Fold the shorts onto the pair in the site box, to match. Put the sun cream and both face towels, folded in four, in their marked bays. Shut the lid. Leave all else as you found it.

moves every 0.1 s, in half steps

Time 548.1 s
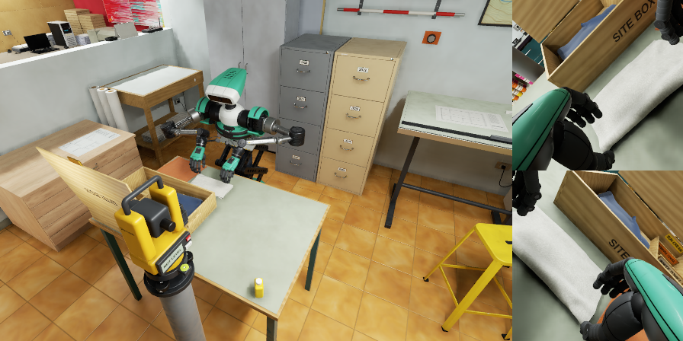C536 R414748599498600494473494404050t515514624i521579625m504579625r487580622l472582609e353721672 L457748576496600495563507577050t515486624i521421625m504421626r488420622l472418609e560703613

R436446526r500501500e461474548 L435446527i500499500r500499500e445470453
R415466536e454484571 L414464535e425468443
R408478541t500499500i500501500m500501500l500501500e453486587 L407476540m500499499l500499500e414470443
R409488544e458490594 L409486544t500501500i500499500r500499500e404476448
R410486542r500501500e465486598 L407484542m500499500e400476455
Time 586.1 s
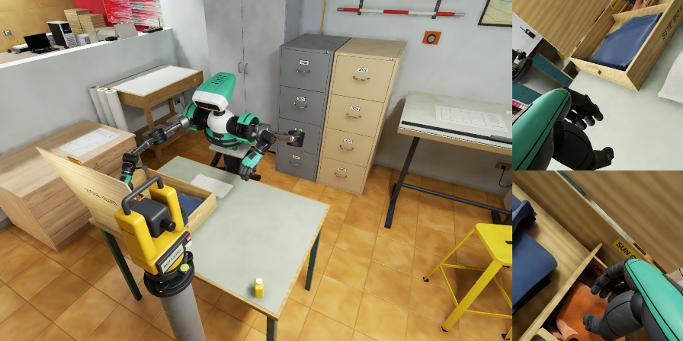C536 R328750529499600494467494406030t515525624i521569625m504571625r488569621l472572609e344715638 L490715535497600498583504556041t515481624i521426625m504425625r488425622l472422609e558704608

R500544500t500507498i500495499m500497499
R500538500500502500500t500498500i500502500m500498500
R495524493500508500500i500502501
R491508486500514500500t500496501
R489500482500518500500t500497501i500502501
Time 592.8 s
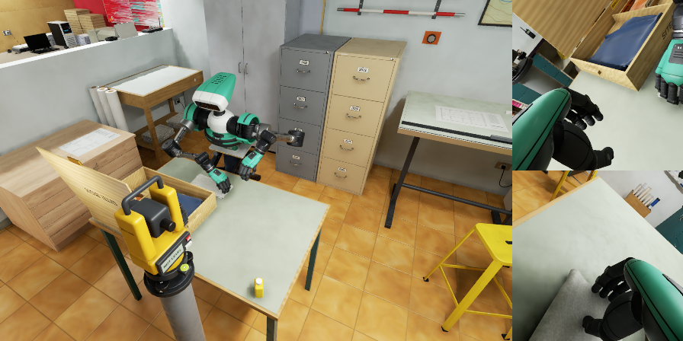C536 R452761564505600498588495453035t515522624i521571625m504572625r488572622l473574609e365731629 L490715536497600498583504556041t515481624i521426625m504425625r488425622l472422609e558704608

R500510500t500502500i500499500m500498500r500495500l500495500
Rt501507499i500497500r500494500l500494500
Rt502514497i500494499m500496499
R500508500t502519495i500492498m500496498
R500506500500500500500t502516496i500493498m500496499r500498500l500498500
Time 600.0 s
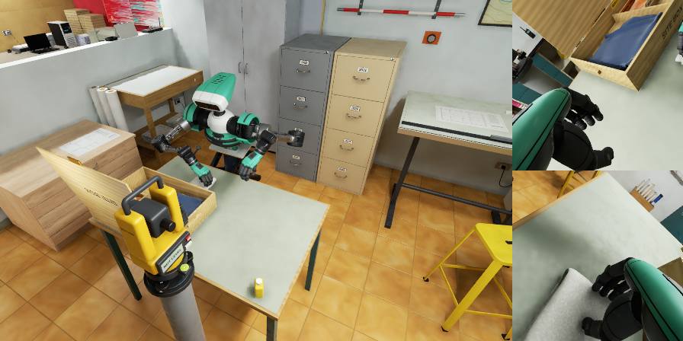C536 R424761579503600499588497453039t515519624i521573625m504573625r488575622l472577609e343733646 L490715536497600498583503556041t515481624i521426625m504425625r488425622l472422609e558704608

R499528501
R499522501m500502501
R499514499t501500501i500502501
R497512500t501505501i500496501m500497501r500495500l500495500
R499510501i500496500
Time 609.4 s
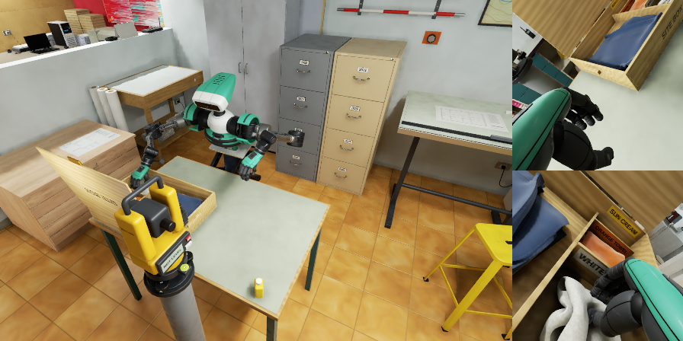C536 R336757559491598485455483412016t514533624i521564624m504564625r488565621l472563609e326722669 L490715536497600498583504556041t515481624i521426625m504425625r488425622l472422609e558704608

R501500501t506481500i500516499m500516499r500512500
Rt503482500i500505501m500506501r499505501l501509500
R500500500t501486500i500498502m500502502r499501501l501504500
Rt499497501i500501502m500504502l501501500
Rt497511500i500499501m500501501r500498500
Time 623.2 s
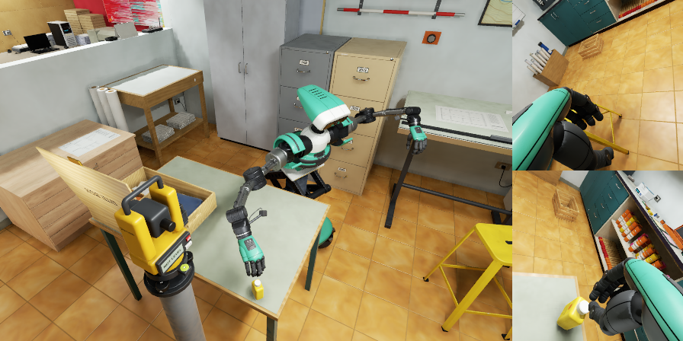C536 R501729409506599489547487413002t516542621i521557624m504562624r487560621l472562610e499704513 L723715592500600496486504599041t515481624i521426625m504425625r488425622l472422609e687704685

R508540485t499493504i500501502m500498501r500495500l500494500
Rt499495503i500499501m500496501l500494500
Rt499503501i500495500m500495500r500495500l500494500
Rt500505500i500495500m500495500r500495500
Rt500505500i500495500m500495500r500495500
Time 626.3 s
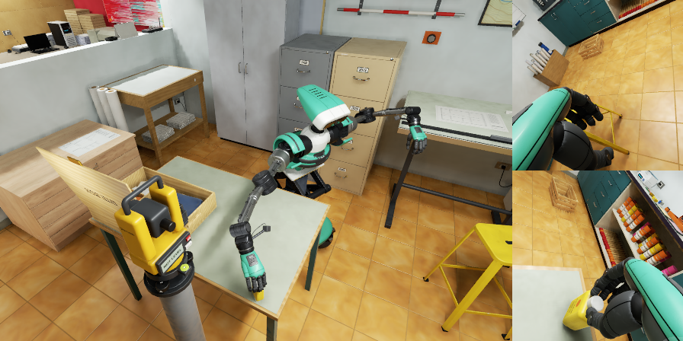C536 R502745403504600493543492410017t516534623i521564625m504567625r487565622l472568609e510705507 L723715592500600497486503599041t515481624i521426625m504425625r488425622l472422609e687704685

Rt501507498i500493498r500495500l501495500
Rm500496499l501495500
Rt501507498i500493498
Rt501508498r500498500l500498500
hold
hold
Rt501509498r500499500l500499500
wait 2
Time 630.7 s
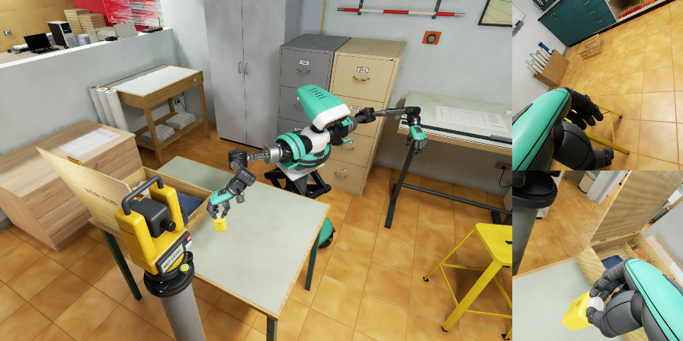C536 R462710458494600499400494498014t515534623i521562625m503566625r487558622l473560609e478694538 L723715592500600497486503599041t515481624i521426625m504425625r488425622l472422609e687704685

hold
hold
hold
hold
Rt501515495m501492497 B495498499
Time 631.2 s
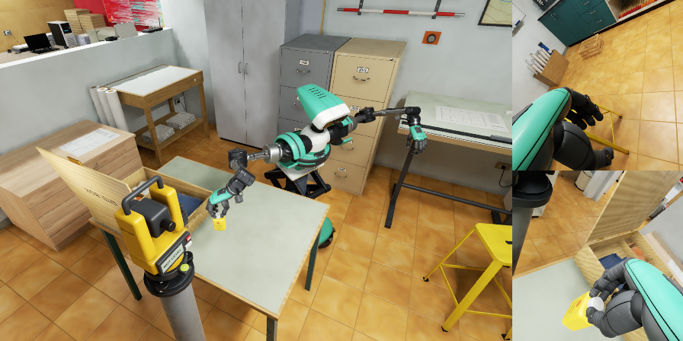C536 R461710459494600500400494499014t515534623i521562625m503566625r487558622l473560609e478693538 L723715592500600497486503599041t515481624i521426625m504425625r488425622l472422609e687704685

B485493499
B474488498
B464485497
B456482496
B450478496
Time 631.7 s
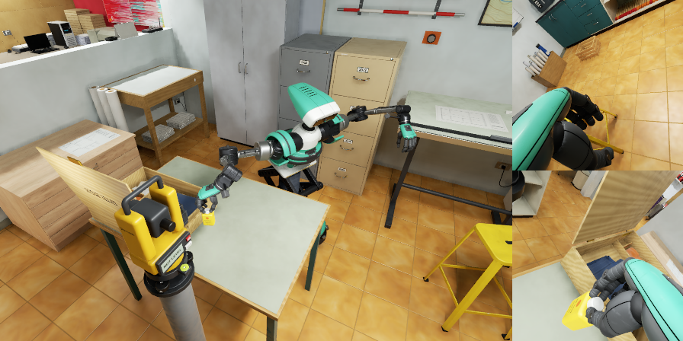C536 R446710468494600500400494500015t515534623i521562625m504565625r487558622l473560609e463693548 L708715599500600497487503599041t515481624i521426625m504425625r488425622l472422609e673703692

B446476496
B443476496
B443476496
B446476495
B450478496
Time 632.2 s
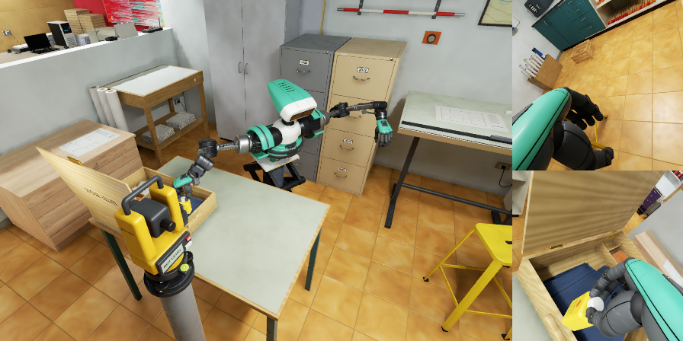C536 R416709487494600500400494501015t515534623i521562625m504565625r487558622l473560609e434693566 L680715613500600496488504599041t515481624i521426625m504425625r488425622l472422609e647704707

B457482497
B465485497
B475489497
B485494499
B494497500
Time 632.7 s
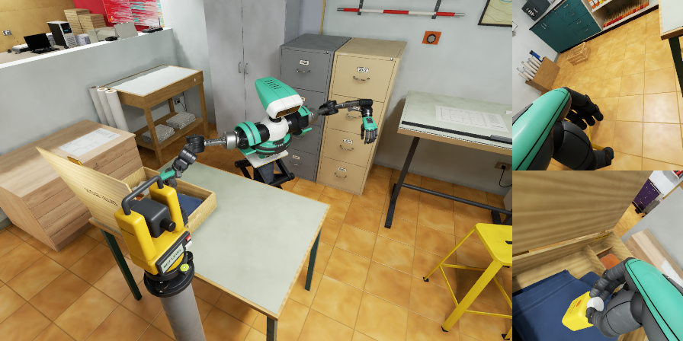C536 R399710497494600500400494502015t515534623i521562625m504565625r487558622l473560609e418693576 L665715621501600496489504599041t515481624i521426625m504425625r488425622l472422609e632704716

B493495500
B487490499
B478485498
Rt502516494 B471480497
B465476497
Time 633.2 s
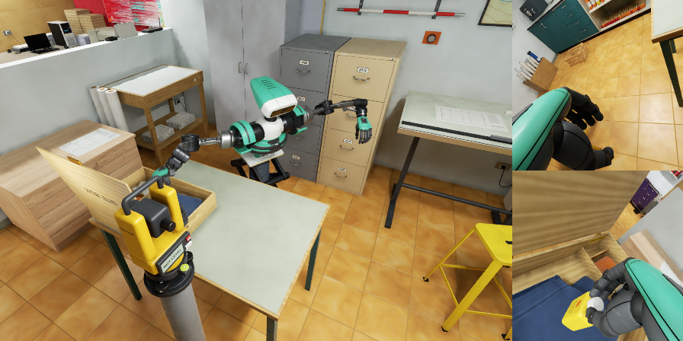C536 R388710501493600500400493503014t515534623i521562625m504565625r487558622l473560609e408693580 L655715624500600497490503599041t515481624i521426625m504425625r488425622l472422609e623704719

B460473497
B457470496
B455468496
B454468496
B454469496
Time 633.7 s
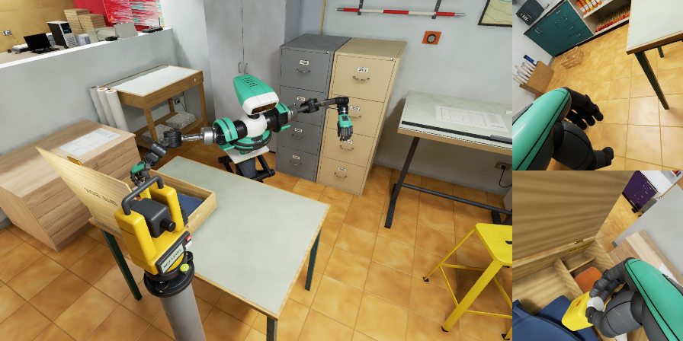C536 R360710513494600500400494504014t516534623i521562625m504565625r487558622l473560609e381693592 L628715632500600497491503600041t515481624i521426625m504425625r488425622l472422609e597704727

B457471496
B461473497
Rt501515495m501491497 B467477497
B473481498
B480486498
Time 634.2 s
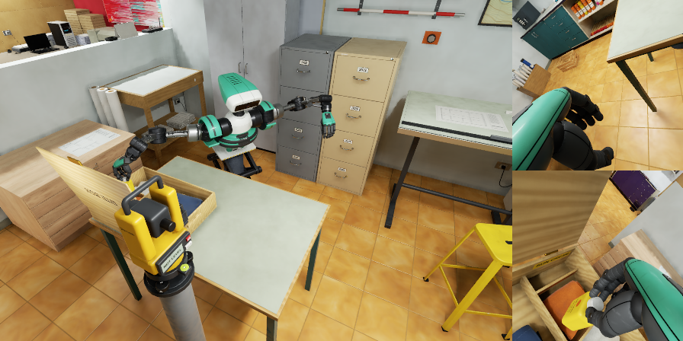C536 R336710524494600500400494505014t516534623i521562625m504565625r487558622l473560609e358693602 L605715640500600496492504600041t515481624i521426625m504425625r488425622l472422609e576704735

B488491499
hold
hold
hold
hold
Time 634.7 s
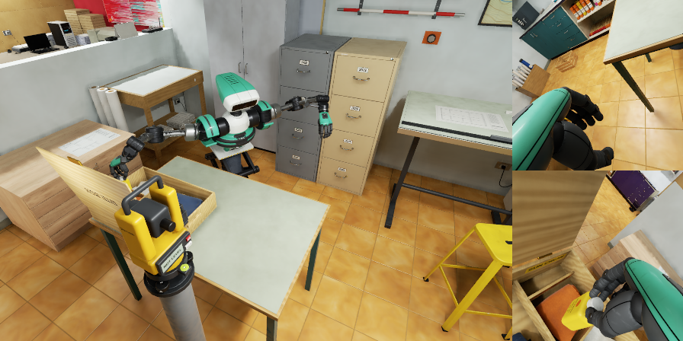C536 R333710525494600500400494506014t516534624i521561625m504565625r487558622l473560609e354693603 L603716641500600497493503600041t515481624i521426625m504425625r488425622l472422609e573704736

hold
hold
hold
R484506488497502500500
R463516475496506502500
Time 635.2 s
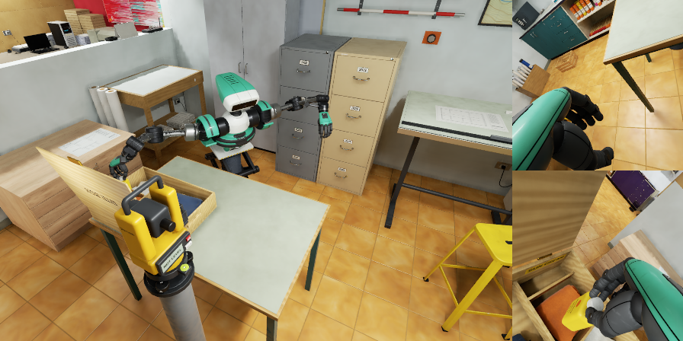C536 R333710525494600500400494506014t516534624i521561625m504565625r487558622l473560609e354693603 L602715641500600497493503600041t515481624i521426625m504425625r488425622l472422609e573704736

R447526463493510502500
R441532457490510502500
R437532456490510502500
R439528458492508503500
R451530458494506503500
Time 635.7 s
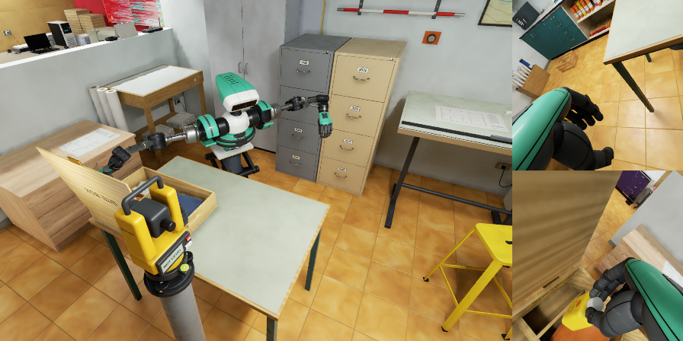C536 R316718513493600493401494515014t516534624i521561625m504565625r487558622l473560609e360699592 L602715641500600496493504600041t515481624i521426625m504425625r488425622l472422609e573704736

R463532461
R477536468
R486538477
R491536489
R497536497
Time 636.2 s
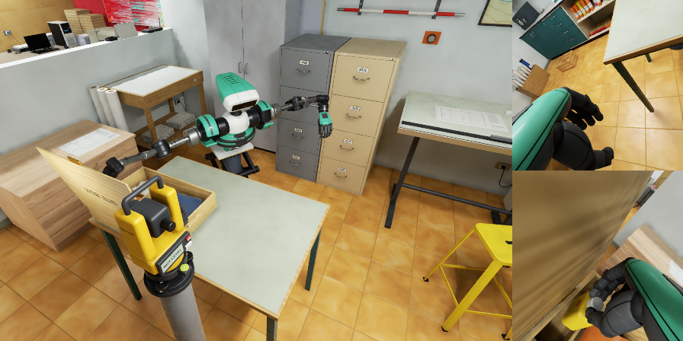C536 R311728506492599493402493516014t516534624i521561625m504565625r487558622l473560609e367705583 L603715641500600497493503600041t515481624i521426625m504425625r488425622l472422609e573704736

R499532501
R499530501
R499526501
R500526503
R501524501
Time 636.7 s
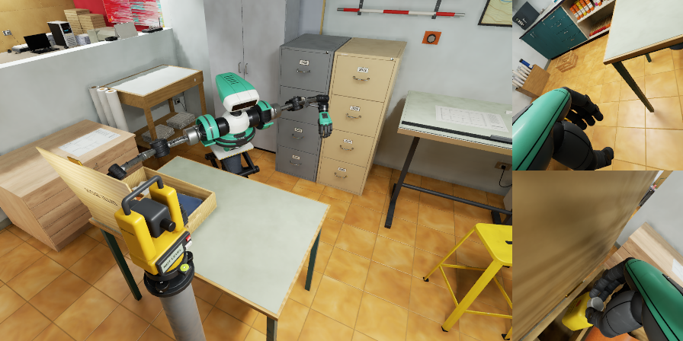C536 R310736506491599492402493516014t516534624i521561625m504565625r487558622l473560609e364705587 L603715641500600497493503600041t515481624i521426625m504425625r488425622l472422609e573704736

R500522500
R499520501
R499520501
R499512501
hold
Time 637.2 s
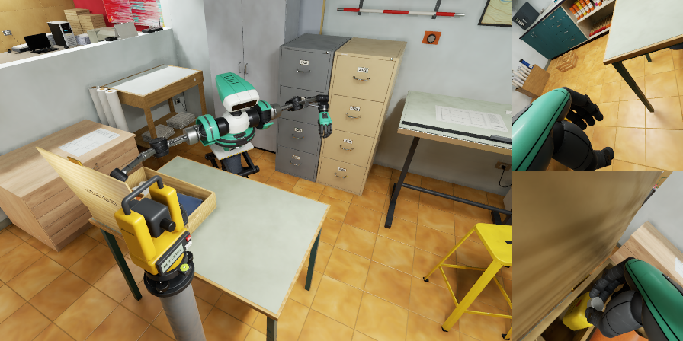C536 R310742506491599492402493516014t516534624i521561625m504565625r487558622l473560609e363704588 L603715641500600496493503600041t515481624i521426625m504425625r488425622l472422609e573704736

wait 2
R500502500t500508498i499496499m501496499
R503502500t499500500i500499500m500499500
Rt500499500i500501500m500501500r500501500l500501500
Rt500499500i500502500m500502500r500502500l500502500
Rt500498500i500502500m500502500r500503500l500503500
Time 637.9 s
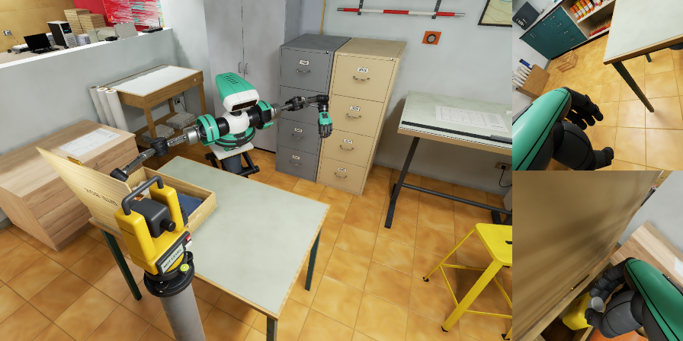C536 R310742506491599492402493516018t516532624i522563625m504567626r487558622l473560609e363704588 L602715641500600496493503600041t515481624i521426625m504425625r488425622l472422609e573704736

R501498499t500497500i500503500m500503500r500504500l500504500
R501476499t500491500i500508499m500506499r500510500l500510500
R503452500500498500500t500496500i500503499m500501499r500508500l500507500
R509434505499494501500t499494500i500505500m500503500r500509500l500509500
R516426509499486504500t499496500r500506500l500506500
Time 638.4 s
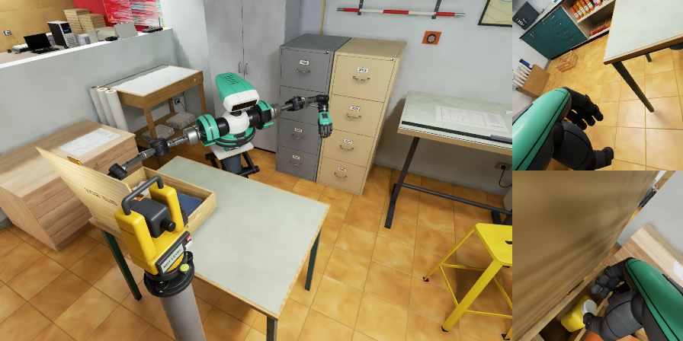C536 R311736506492599492401493515029t516526624i522569625m504571625r487568622l473569609e363703588 L603715641500600497493503600041t515481624i521426625m504425625r488425622l472422609e573704736

R523434510499476507500t499495500i500504500l500505500
R530452511499468510500i499503500m500502500r500503500l500503500e465438565
R535462513499464510500t500497501l500502500
R535466513498462509500t500497501i500502501m500503500r500503500l500503500
R536466511498462509500t500498500m500502500l500502500
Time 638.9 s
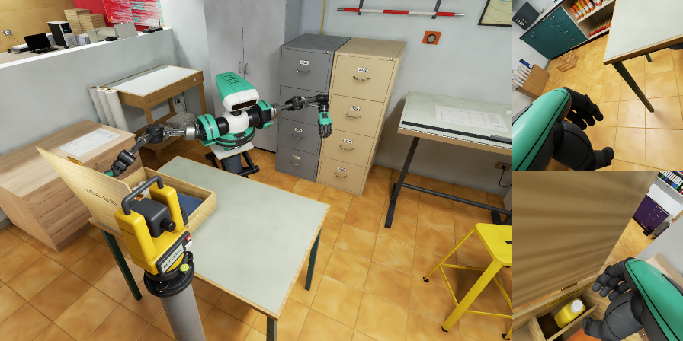C536 R319720509485598487402483486040t515519625i521574625m504574625r487574622l472576609e355689604 L603715641500600497493503600041t515481624i521426625m504425625r488425622l472422609e573703736

R536464511498462509500t500498500i500502500m500502500r500502500l500502500
R536462511499462510500
R535464513499462510500t500498500i500502500m500502500r500502500l500502500
R535464513498464509500t500498500i500502500l500502500
R535462513498464509500t500498500i500502500m500502500r500502500l500502500
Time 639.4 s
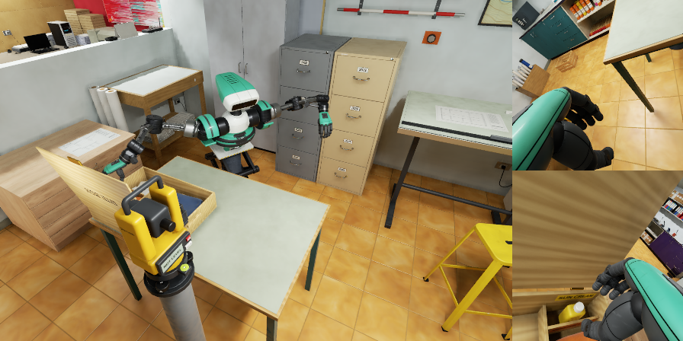C536 R328711512482596480415474455045t515517624i521577625m504577625r487577622l472579609e352682618 L603715641500600497493503600041t515481624i521426625m504425625r488425622l472422609e573703736

R533462511498462509500t500498500i500502500r500502500l500502500
R533464511499462510500t500498500i500502500m500502500r500502500l500502500
R533464511499462510500t500498500i500502500r500502500l500502500
R533464508498464509500t500498500i500502500m500502500r500502500l500502500
R531464507498464509500t500498500i500502500m500502500
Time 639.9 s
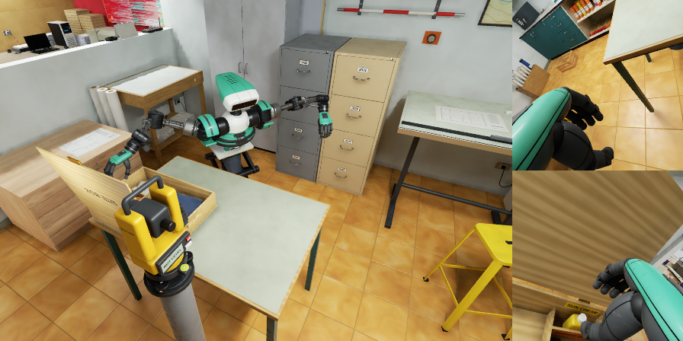C536 R337701514481594472438466429050t515514624i521579625m504579626r487580622l472582609e350681629 L603715641500600497493503600041t515481624i521426625m504425625r488425622l472422609e573703736

R530466509498466509500t500498500i500502500r500502500l500502500
R523470507499474507500
R516478506499480504500
R509488502
hold
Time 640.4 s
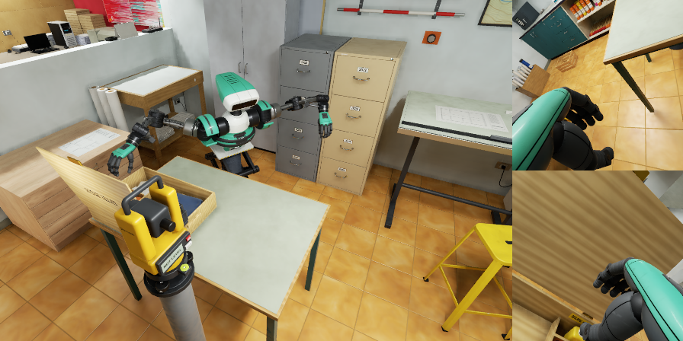C536 R343695516482593467456462418053t515513624i521581625m504581626r487582622l472584609e350682633 L603715641500600496493503600041t515481624i521426625m504425625r488425622l472422609e573703736

R500500500500500500500
hold
R500498500 L500498500
R499490501 L499492501
R497482503499500499500e497486503 L499480501e496478504
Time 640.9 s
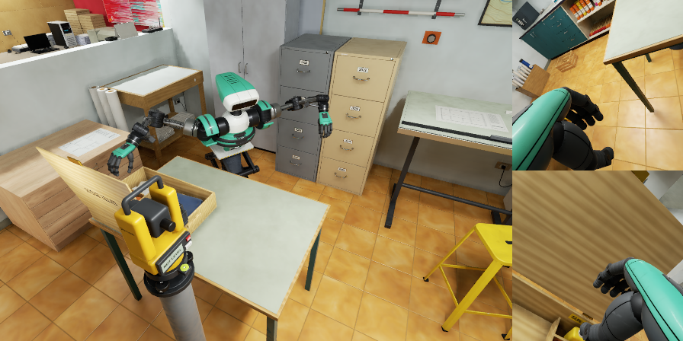C536 R343694515482593467457462418053t515513624i521581625m504581626r487582622l472584609e350682633 L603715641500600497493503600041t515481624i521426625m504425625r488425622l472422609e573703736

R497470503e493472505 L499468501499500499500e495458509
R496460504e489460503 L497458503e493446510
R497454503e489454501 L499452504e496444507
R499448501e490452499 L499446501e497442503
R500450500500500500500e491454498 L500450500e499446501
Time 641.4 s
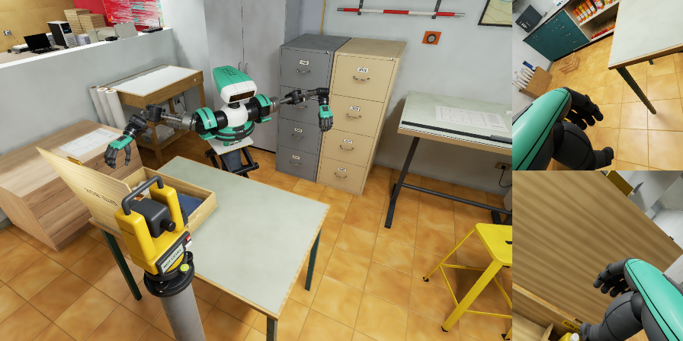C536 R342682516483592466456462419053t515512624i521581625m504581626r487582622l472584609e348672634 L602703641501600496493504600041t515481624i521426625m504425625r488425622l472422609e572690738

R501456499e491458498 L501456499e499452501
R501458499e491458498 L501458499e497454503
R500458500e492458500 L500458500e497454503
R500458500e493458499 L500458500e497454503
R500460500e493460499 L500460500e499456501
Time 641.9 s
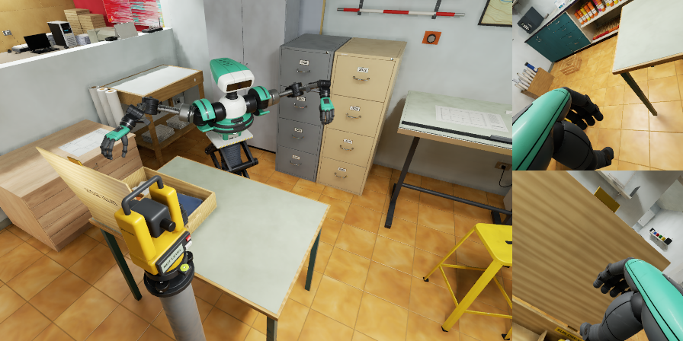C536 R342671516483592466456462419053t515512624i521581625m504581626r487582622l472584609e345660633 L602691641501600496493504600041t515481624i521426625m504425625r488425622l472422609e572677738

R501462499e493460499 L500464500e497458503
R501460499e493460499 L500460500e499458501
R500458500e493460499 L500458500e500458500
R500460500e493460499 L500460500e499456501
R500458500e494458497 L500458500e499456501
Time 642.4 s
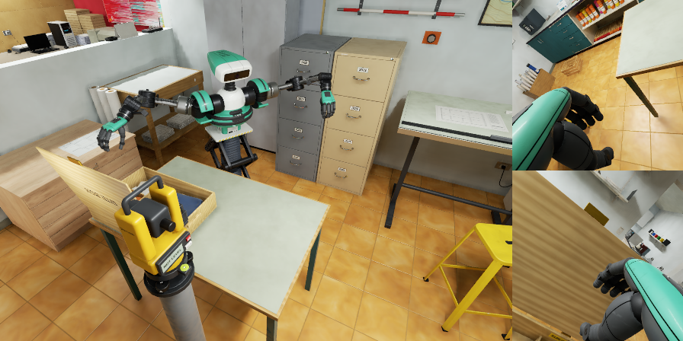C536 R342660516483592466456462419053t515512624i521581625m504581626r487582622l472584609e344650633 L602680641501600496493504600041t515481624i521426625m504425625r488425622l472422609e572666738

R500458500e496456499 L501458499e500456500
R501458499e496458499 L501458499e500458497
R501460499e497460497 L501462499e499460499
R501462499e497462497 L500464500e500464500
R501466499501500501500e497464497 L500466500e500466500
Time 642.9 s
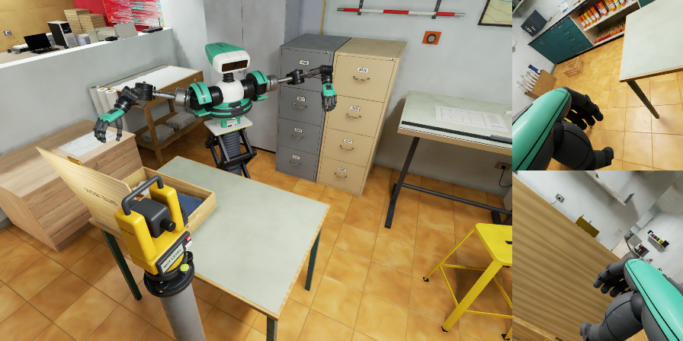C536 R343649516483592466456462418053t515512624i521581625m504581626r487582622l472584609e343639632 L602670641501600496493504600041t515481624i521426625m504425625r488425622l472422609e571655738

R500466500e497466497 L500468500e500468497
R500468500e496466499 L501468499e500470497
R501472499e497464500 L500472500501500501500e499468499
R501478499e496464502 L500480500e497466503
R501488499e497476503 L500488497
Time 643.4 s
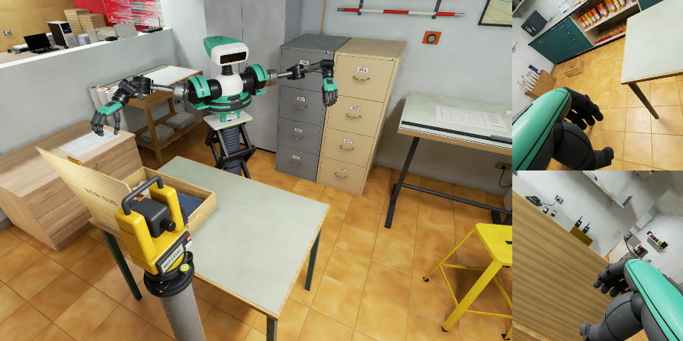C536 R343641516482593467457462418053t515512624i521581625m504581626r487582622l472584609e342629632 L603662641500600497493503600041t515481624i521426625m504425625r488425622l472422609e571646737

hold
hold
R500498500
hold
hold
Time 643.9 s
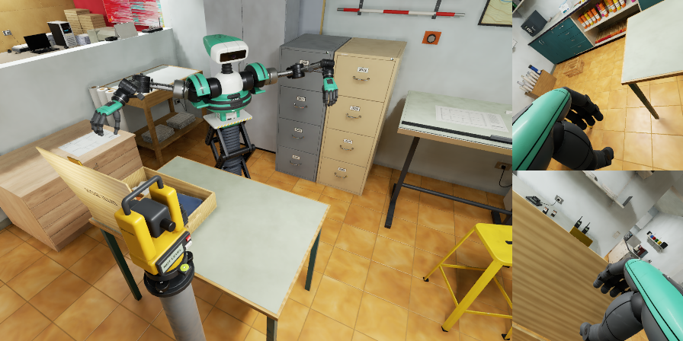C536 R343641515482593467457462418053t515512624i521581625m504581626r487582622l472584609e342628632 L603662641500600497493503600041t515481624i521426625m504425625r488425622l472422609e571645737

R499498486494500503500
R500498459488500508500
R501500431479500511500 L500498500
R502500409474500514500
R502500397468500517500
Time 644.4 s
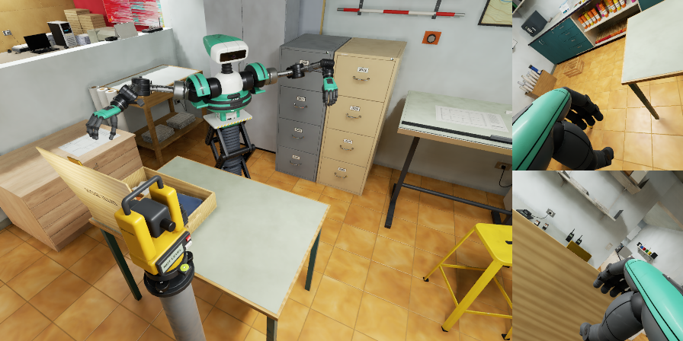C536 R343641505477587457459451423054t515512624i521581625m504581626r487582622l472584609e344631624 L602662641500600497493503600041t515481624i521426625m504425625r488425622l472422609e571645738

R504500392466500520500
R501500392465500517500
R497500394468500517500
R490504404475500512500
R482510422485500508500
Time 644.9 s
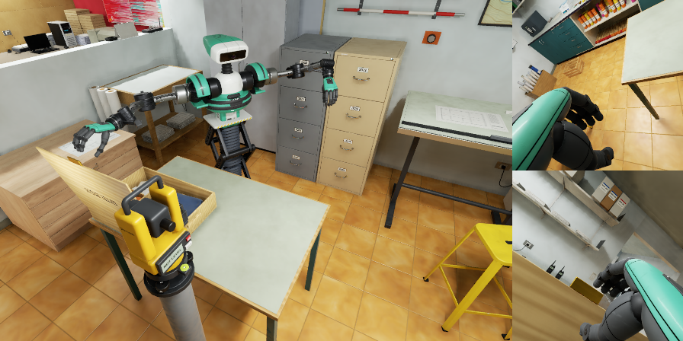C536 R342641474465567434469426441054t515512624i521581625m504581626r487582622l472584609e353645603 L602662641500600497493503600041t515481624i521426625m504425625r488425622l472422609e571645738

R477516439
R477522454
R483526471
R490528488
R499518510494500503500
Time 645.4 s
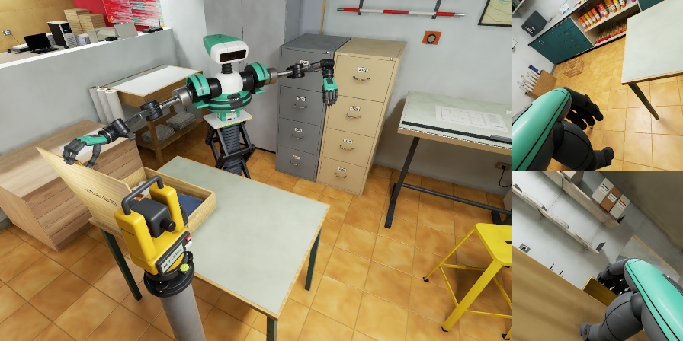C536 R337647463464565433470424443054t515512624i521581625m504581626r487582622l472584609e363651593 L603662641500600497493503600041t515481624i521426625m504425625r488425622l472422609e571645738

R514502532490500505500
R523492548488500508500
R528490555488500508500i500499500l501498500
R531494558487500505500l501498500
R537498561489500506500
